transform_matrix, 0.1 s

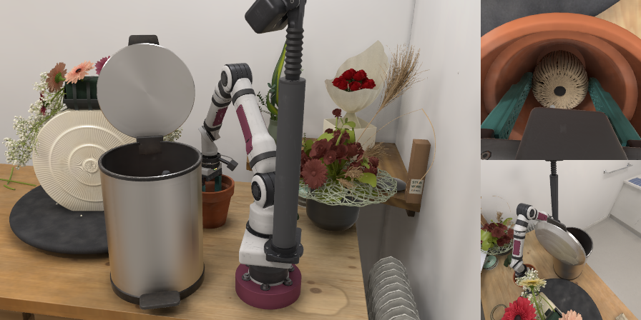R 222 -321 65, 0 0 -100, -37 -93 0, 75. Camera -82 1025 772, 14 -92 -37, -99 -16 1
matrix: 0.927 -0.375 -0.001 0.222 -0.375 -0.927 -0.001 -0.321 -0.001 0.002 -1.000 0.065; gripper: 0.075

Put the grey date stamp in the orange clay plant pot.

matrix: 0.927 -0.375 -0.001 0.222 -0.375 -0.927 -0.002 -0.321 -0.001 0.002 -1.000 0.093
